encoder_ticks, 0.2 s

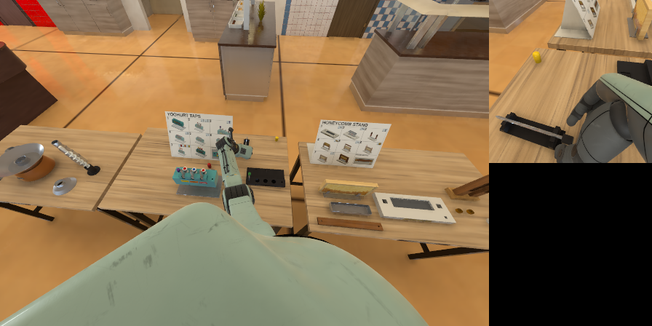R joints -67 37 46 -36 -70 135, 478 608 68, 25 53 -81, 69 -69 -24, 20, tips 20 29 148, 20 83 150, 8 53 89, -13 48 80. Torso joints 733. Base. Head 53 55. Camera 73 58 902, 34 46 -82, 80 -60 0
1291,2473,2576,1633,1249,3584,20,20,29,148,20,83,150,8,53,89,-13,48,80,733,0,0,2048,2652,2674

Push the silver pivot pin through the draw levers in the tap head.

1287,2509,2479,1609,1276,3664,20,20,29,149,20,83,150,8,53,89,-13,48,79,733,0,0,2048,2650,2674
